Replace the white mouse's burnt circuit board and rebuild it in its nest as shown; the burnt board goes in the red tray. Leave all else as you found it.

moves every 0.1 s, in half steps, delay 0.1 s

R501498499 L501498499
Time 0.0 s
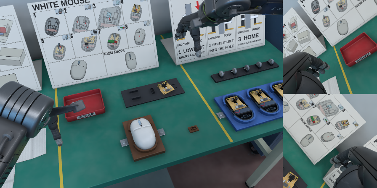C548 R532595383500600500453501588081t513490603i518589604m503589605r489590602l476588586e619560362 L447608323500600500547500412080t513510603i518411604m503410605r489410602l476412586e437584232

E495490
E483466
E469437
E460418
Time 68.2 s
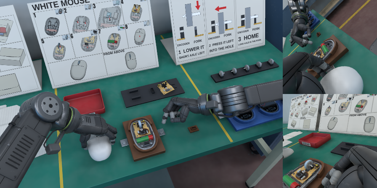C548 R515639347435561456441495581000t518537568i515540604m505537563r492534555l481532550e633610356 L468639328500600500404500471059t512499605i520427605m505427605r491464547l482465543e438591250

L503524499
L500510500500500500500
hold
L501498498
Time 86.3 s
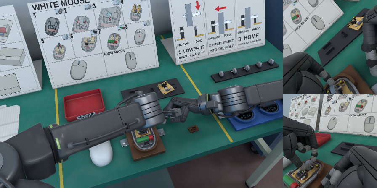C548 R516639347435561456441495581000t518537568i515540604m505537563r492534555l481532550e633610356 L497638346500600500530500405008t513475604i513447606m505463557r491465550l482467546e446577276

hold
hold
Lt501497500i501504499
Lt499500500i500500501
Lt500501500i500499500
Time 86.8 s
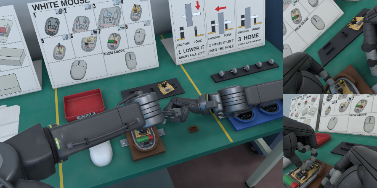C548 R516639347435561456441495581000t518537568i515540604m505537563r492534555l481532550e633610356 L497638346500600500530500405008t513476604i513447606m505463557r491465550l482467546e446577276

Lt501502500i500499500
Lt501502500i500498499
Lt501503500i500497500
Lt500502500i500497500
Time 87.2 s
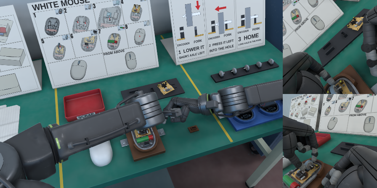C548 R516639347435561456441495581000t518537568i515540604m505537563r492534555l481532550e633610356 L497638346501600500530500405011t513478604i513445606m505463557r491465550l482467546e446577276

Li500497500m500500502r500500502l500500501
Lt499501500l500501502
Lm500499503r500500503
Lm500500502l501501502
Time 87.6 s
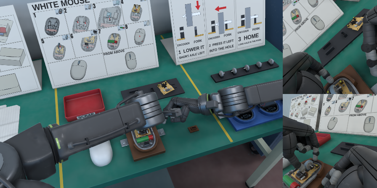C548 R516639347435561456441495581000t518537568i515540604m505537563r492534555l481532550e633610356 L497638346501600500530500405015t513480604i513441606m505463559r491466553l482468548e446577276

Lm500500502r500500502
Lm500500502
Lr500500501l500499501
hold
Lm500500501r500501501
L501500498l500500501
L499502497
L498502496
L495502497
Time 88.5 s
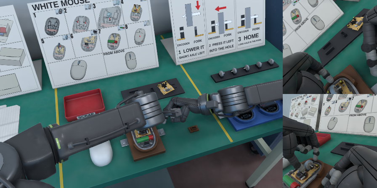C548 R516639347435561456441495581000t518537568i515540604m505537563r492534555l481532550e633610356 L497638346501600500530500405015t513480604i513441606m505463562r492466555l482467550e446577276

L494500498
L496502499
L497502498
L499502497
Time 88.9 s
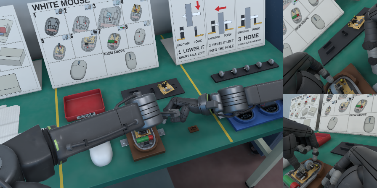C548 R516639347435561456441495581000t518537568i515540604m505537563r492534555l481532550e633610356 L496638346501600500530500405015t513480604i513441606m505463562r492467556l482467550e445577276

hold
hold
L502500497t500498500i500504500
Lt500495500i500507500
hold
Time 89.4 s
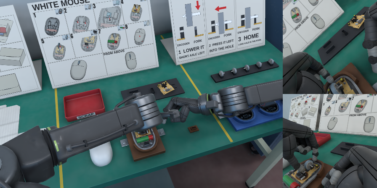C548 R516639347435561456441495581000t518537568i515540604m505537563r492534555l481532550e633610356 L496639345501600500530500405015t513480604i513441606m505463562r492467556l482467550e445577275

L501500498t500496500i501507499
Lt500496499i501508498
Lt501485495i503519493m500500498r500499498l500500498
Lt503474490i505527488m500500497r500500497
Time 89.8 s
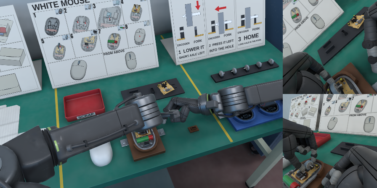C548 R516639347435561456441495581000t518537568i515540604m505537563r492534555l481532550e633610356 L496639345501600500530500405010t513477605i513445606m505463562r492467556l482467550e445577276

Lt503472488i505529486l501500498
Lt503472488i506529486m500500497r500500498l501499498
Lr500500498
L501500498m500500497r500500498l500500498
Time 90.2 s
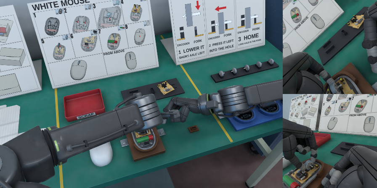C548 R516639347435561456441495581000t518537568i515540604m505537563r492534555l481532550e633610356 L496639345501600500530500405007t513475604i513447605m506463559r492466552l483467547e445577276

Lr500500498l500500498
hold
Lm500500498r500500498l500500498
hold
hold
Lm500500498r500499499l500499499
L504500498
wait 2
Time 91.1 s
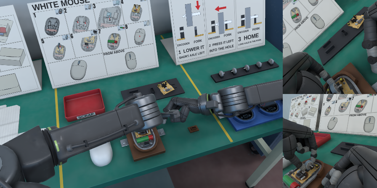C548 R516639347435561456441495581000t518537568i515540604m505537563r492534555l481532550e633610356 L496639345501600500530500405008t512475604i513447605m506463554r492466548l482466544e445577276

L506500499t504473488m500499499r500499499l500499499
hold
L506500499
L506500499
L507500500
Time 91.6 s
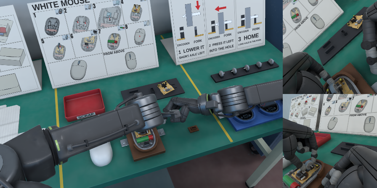C548 R515639347435561456441495581000t518537568i515540604m505537563r492534555l481532550e633610356 L496639345500600500530500405008t512475604i513447606m506462552r492465547l482465543e446577276

hold
L507500500
L507500500
hold
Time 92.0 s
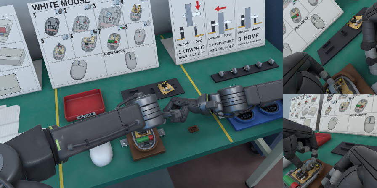C548 R515639347435561456441495581000t518537568i515540604m505537563r492534555l481532550e633610356 L497639346500600500530500405008t511475604i513447606m506462552r492465547l482465543e446577276

hold
hold
Lt507473489r500499499
hold
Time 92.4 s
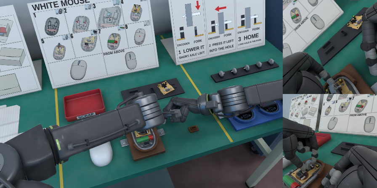C548 R515639347435561456441495581000t518537568i515540604m505537563r492534555l481532550e633610356 L497639346500600500530500405008t511475604i513447606m506462552r492465547l482465543e446577277

hold
hold
hold
hold
hold
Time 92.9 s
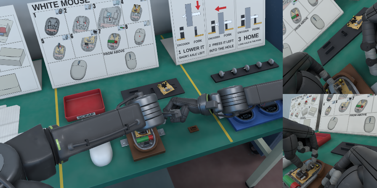C548 R515639347435561456441495581000t518537568i515540604m505537563r492534555l481532550e633610356 L497639346500600500530500405008t511475604i513447605m506462552r492464547l482465542e446577277

hold
L506500499
L504500498
hold
L501502498
hold
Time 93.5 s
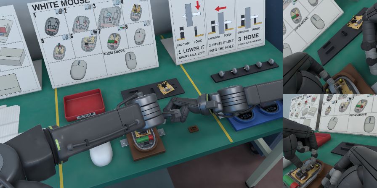C548 R515639347435561456441495581000t518537568i515540604m505537563r492534555l481532550e633610356 L497638346500600500530500405008t512475604i513447605m506462552r492464547l482465542e446577276

L499502497
hold
hold
hold
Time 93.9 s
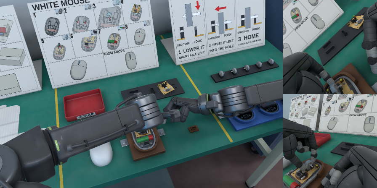C548 R516639347435561456441495581000t518537568i515540604m505537563r492534555l481532550e633610356 L496639346500600500530500405008t513475604i513447605m506462552r492464547l482465542e445577276

L504500498
hold
hold
hold
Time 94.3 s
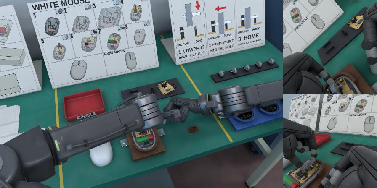C548 R516639347435561456441495581000t518537568i515540604m505537563r492534555l481532550e633610356 L496639346500600500530500405008t513475604i513447605m506462552r492464547l482465542e445577276

hold
L502502497
hold
L502504497
L504504498
hold
L506502499
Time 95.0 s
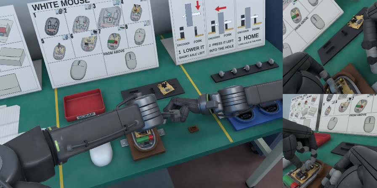C548 R516639347435561456441495581000t518537568i515540604m505537563r492534555l481532550e633610356 L496639345500600500530500405008t513475604i513447605m506462552r492464547l482465542e445578276

L507502497
L508502498
hold
L508502498
L508502498
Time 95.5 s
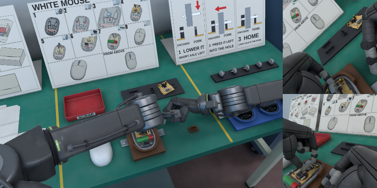C548 R515639347435561456441495581000t518537568i515540604m505537563r492534555l481532550e633610356 L496639345500600500530500405008t512475604i513447606m506462552r492464547l482465542e446578276

L510502500
hold
L510502500
L510502500
L512502501
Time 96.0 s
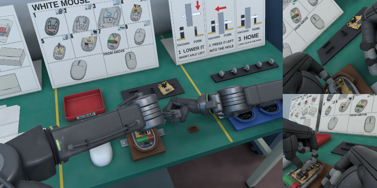C548 R515639347435562456441495581000t518537568i515540604m505537563r492534555l481532550e633610356 L497639346500600500530500405008t511475604i513446606m506462552r492464547l482465542e446578277

L513502499t508473488
hold
hold
hold
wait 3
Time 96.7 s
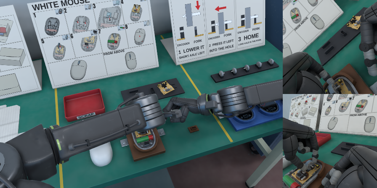C548 R515639347435562456441495581000t518537568i515540604m505537563r492534555l481532550e633610356 L497639346500600500530500405008t511474604i513446606m506462552r492464547l482465542e446578277

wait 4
L510502500
L507502500
L506502499
L504502498
L502500497
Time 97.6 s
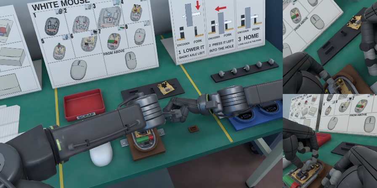C548 R515639347435562456441495581000t518537568i515540604m505537563r492534555l481532550e633610356 L497639346500600500530500405008t511475604i513446606m506462552r492464547l482465542e446578277

L501498498
hold
hold
L504500498
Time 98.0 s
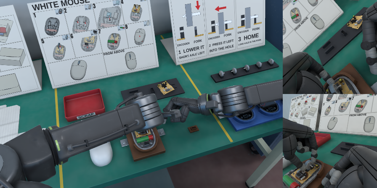C548 R516639347435561456441495581000t518537568i515540604m505537563r492534555l481532550e633610356 L497639346500600500530500405008t513475604i513447606m506462552r492464547l482465542e446578276

hold
hold
L501498498
hold
hold
hold
L501498498
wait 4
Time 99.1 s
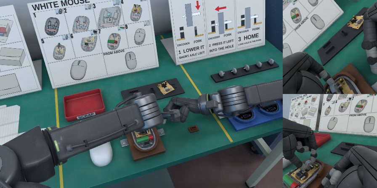C548 R516639347435561456441495581000t518537568i515540604m505537563r492534555l481532550e633610356 L496638345501600500530500405008t513475604i513447606m506462552r492464547l482465542e445578276

Lt503486496i502515495
Lt499500500i500501500
Lt500501500i500499500
Lt501501500i500499500
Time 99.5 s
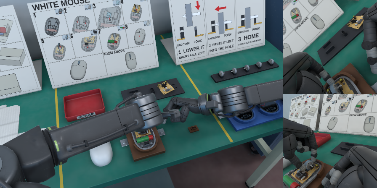C548 R516639347435561456441495581000t518537568i515540604m505537563r492534555l481532550e633610356 L496638346501600500530500405010t513476604i512445606m506462552r492464547l482465542e445578276

Lt501501500i500499500
Lt501502500i500498500
Lt500503499i500497499
Lt500502500
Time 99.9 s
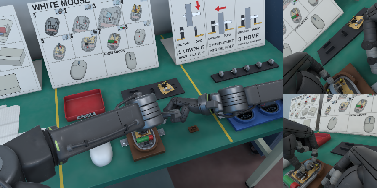C548 R516639347435561456441495581000t518537568i515540604m505537563r492534555l481532550e633610356 L496638345501600500530500405013t513478604i512443606m506462552r492464547l482465542e445578276

Lm500501504r500501501l500501501
Lm500501505r500502505l500502504
Li500501500m500500505r500501504l500501503
Lt499500500m500500505r500501506l501501505
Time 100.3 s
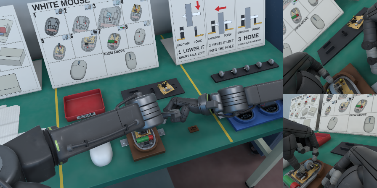C548 R516639347435561456441495581000t518537568i515540604m505537563r492534555l481532550e633610356 L496638345501600500530500405015t513480604i512441605m506463556r492465550l481466545e445578276

hold
Lm500501503r500501504l501501503
Lm499500502
Ll500500501
L501500498m500500501
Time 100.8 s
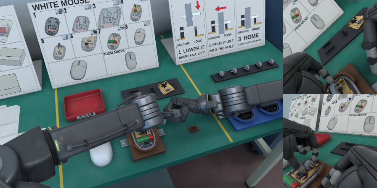C548 R516639347435561456441495581000t518537568i515540604m505537563r492534555l481532550e633610356 L496638345501600500530500405015t512480604i512442605m505463561r492467555l483468549e445578276

L499502497m500500501
hold
L497502498
hold
hold
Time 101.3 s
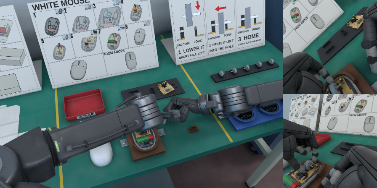C548 R516639347435561456441495581000t518537568i515540604m505537563r492534555l481532550e633610356 L496639345501600500530500405015t512480604i513442605m505463562r492467555l482467550e445578276

L499500497
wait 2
L498498499
L497498498
hold
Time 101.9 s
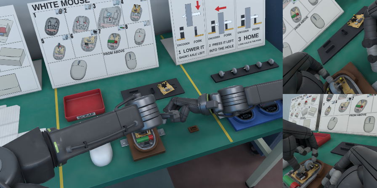C548 R516639347435561456441495581000t518537568i515540604m505537563r492534555l481532550e633610356 L496639345501600500530500405014t512480604i513442605m505463562r492467555l482467550e445578275

hold
hold
Lt500498500i500502500
Lt500496500i500504500
Lt500496500
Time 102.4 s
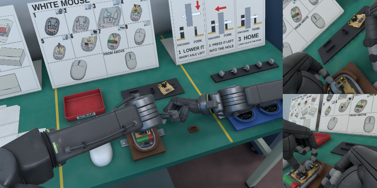C548 R516639347435561456441495581000t518537568i515540604m505537563r492534555l481532550e633610356 L495639345501600500530500405013t512479604i513443605m505463562r492467555l482467550e445578275

Lt500498500i500504500
Lt501494499i501506499
Lt502484495i503516495m500500498r500500498l500500498
Lt503473490i504524490m500500497r500500497
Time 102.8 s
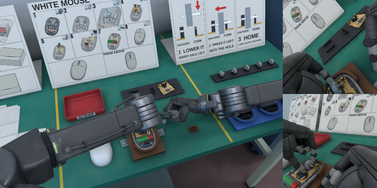C548 R516639347435561456441495581000t518537568i515540604m505537563r492534555l481532550e633610356 L495639345501600500530500405011t513478605i513445605m505463562r492467555l482467550e445578275

Lt503471488i504526488l501500498
Lt503470487i502527487m500500497r500500498l501500498
Lt503469487r500500498
Li502526488m500500497r500500498l500500498
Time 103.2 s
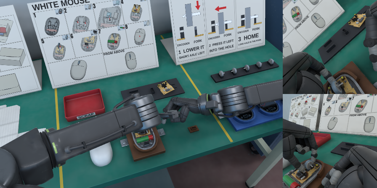C548 R516639347435561456441495581000t518537568i515540604m505537563r492534555l481532550e633610356 L495639345501600500530500405010t513478605i515446605m505463558r492467552l483467547e445578275

Lr500500498l500500498
Lm500500497r500500498
hold
Lt505469487m500500498r500499498l500499499
hold
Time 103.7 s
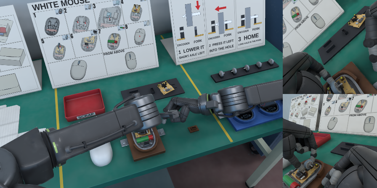C548 R516639347435561456441495581000t518537568i515540604m505537563r492534555l481532550e633610356 L495639345501600500530500405010t512478605i514446605m505463555r492467549l483467545e445578275

Lt504476491i503520492m500499499
Lt501491498i501507498m500499500r500501501l500501500
Lt500501500i499500500m500500501
Lt500502500i499499500l500501501
Lt500502500i500498500
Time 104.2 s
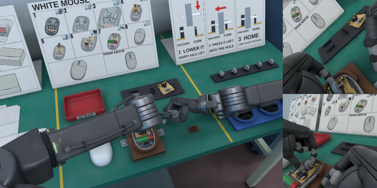C548 R516639347435561456441495581000t518537568i515540604m505537563r492534555l481532550e633610356 L495639345501600500530500405012t512478605i514445605m505463554r492467549l482467544e445578275

Lt500503500i500498500
hold
Lt500503500
Li500501500
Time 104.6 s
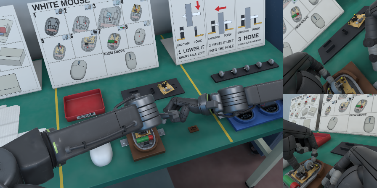C548 R516639347435561456441495581000t518537568i515540604m505537563r492534555l481532550e633610356 L495639345501600500530500405015t512481605i514443605m505463555r492467549l482467545e445578275

Lt500501500
hold
Li500501500
L501500498499500502500
L500498500493500500500
L502496501485500497500
L501494503480500494500
L501492503478502492500
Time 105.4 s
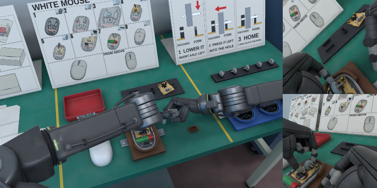C548 R516639347435561456441495581000t518537568i515540604m505537563r492534555l481532550e633610356 L495639345501600497530497405015t512482605i514444605m505463555r492467549l482467545e445577276

hold
L500496500492500497500
L501498498t500501500m500500502r500500501l500500501
Lt501500500i500499500m500501503
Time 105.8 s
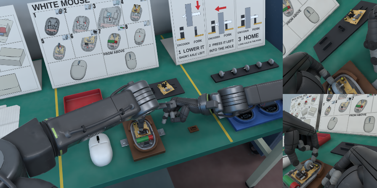C548 R516639347435561456441495581000t518537568i515540604m505537563r492534555l481532550e633610356 L495638346504599487529486405016t512482605i514444605m505463555r492467549l482467545e446576277

Lt501500500r500500501
Lt500499500r500500501l500500501
Lm500500503r500500503l500500502
Lt500498500i499499500m500500504l500500502
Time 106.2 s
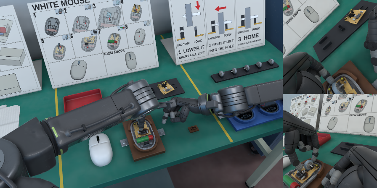C548 R516639347435561456441495581000t518537568i515540604m505537563r492534555l481532550e633610356 L495638346504599487529486405015t513482605i514443605m505464558r492467551l482468546e446576277

Lm500499503r499499503l500500502
Lm500500502r499499502l500500502
L501500498t500499500m500499502
L501502498r500500501
